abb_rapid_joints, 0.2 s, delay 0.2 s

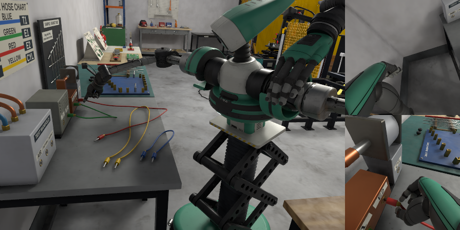R joints 66 92 -66 88 49 -69 138, 478 -690 52, 53 -13 -84, -44 -89 -14, 5, tips 15 32 123, 16 62 125, 6 43 74, -10 40 66, -22 39 59. L joints 133 92 -63 124 102 -108 34, 338 351 362, 0 0 -100, -100 0 0, 96, tips 15 12 123, 21 -106 124, 4 -106 125, -13 -107 122, -28 -104 102. Torso joints 177. Base. Camera 880 645 520, -56 -74 -38, -81 58 5
T_ROB_R: MoveAbsJ [65.9,91.8,-65.7,87.9,49.3,-69.4,137.6], vmax, fine, tool0;
T_ROB_R: g_MoveTo 5.1;
T_ROB_R: Set_thumb [15.2,32.4,123.5];
T_ROB_R: Set_index [15.6,61.5,124.8];
T_ROB_R: Set_middle [6.3,43.3,73.8];
T_ROB_R: Set_ring [-9.9,40.4,65.6];
T_ROB_R: Set_little [-21.5,39.1,59.2];
T_ROB_L: MoveAbsJ [133.5,91.9,-63.1,123.6,102.3,-107.5,33.6], vmax, fine, tool0;
T_ROB_L: g_MoveTo 96.0;
T_ROB_L: Set_thumb [15.0,12.0,123.1];
T_ROB_L: Set_index [21.1,-105.7,124.2];
T_ROB_L: Set_middle [4.0,-106.2,125.3];
T_ROB_L: Set_ring [-12.6,-106.9,121.5];
T_ROB_L: Set_little [-28.1,-104.4,102.2];
Set_torso [177.5];
Set_base [0.0,0.0,0.0];

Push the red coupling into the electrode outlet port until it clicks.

T_ROB_R: MoveAbsJ [66.0,91.9,-65.7,87.9,49.5,-69.4,137.4], vmax, fine, tool0;
T_ROB_R: g_MoveTo 6.2;
T_ROB_R: Set_thumb [15.2,32.4,124.4];
T_ROB_R: Set_index [15.5,60.2,125.8];
T_ROB_R: Set_middle [6.3,43.3,74.6];
T_ROB_R: Set_ring [-9.9,40.4,66.4];
T_ROB_R: Set_little [-21.5,39.1,60.2];
Set_base [0.1,-0.1,0.0];
